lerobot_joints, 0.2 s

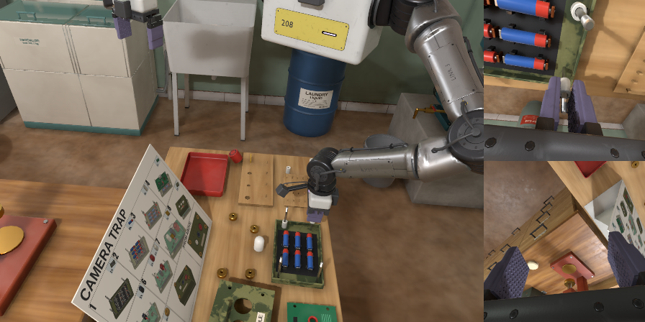R joints 69 59 -48 124 94 -115 62, 409 -299 472, 0 0 -100, 0 100 0, 94. L joints 66 41 -122 116 47 -60 -151, 315 190 70, 0 0 -100, -90 -44 0, 13. Torso joints 505. Base. Camera 1013 372 803, -67 -40 -63, -55 84 4
{"right_j1.pos": 68.5, "right_j2.pos": 59.3, "right_j3.pos": -48.2, "right_j4.pos": 124.5, "right_j5.pos": 94.0, "right_j6.pos": -115.1, "right_j7.pos": 62.0, "right_grip.pos": 100, "left_j1.pos": 65.9, "left_j2.pos": 41.0, "left_j3.pos": -122.3, "left_j4.pos": 116.2, "left_j5.pos": 46.9, "left_j6.pos": -59.8, "left_j7.pos": -150.8, "left_grip.pos": 14, "t1.pos": 505.1, "forward.pos": 0.0, "left.pos": 0.0, "turn_left.pos": 0.0}

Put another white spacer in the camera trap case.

{"right_j1.pos": 68.5, "right_j2.pos": 59.3, "right_j3.pos": -48.2, "right_j4.pos": 124.5, "right_j5.pos": 94.0, "right_j6.pos": -115.1, "right_j7.pos": 62.0, "right_grip.pos": 100, "left_j1.pos": 63.5, "left_j2.pos": 39.7, "left_j3.pos": -122.7, "left_j4.pos": 112.4, "left_j5.pos": 45.4, "left_j6.pos": -57.6, "left_j7.pos": -151.1, "left_grip.pos": 8, "t1.pos": 505.2, "forward.pos": -0.2, "left.pos": -0.2, "turn_left.pos": 0.0}
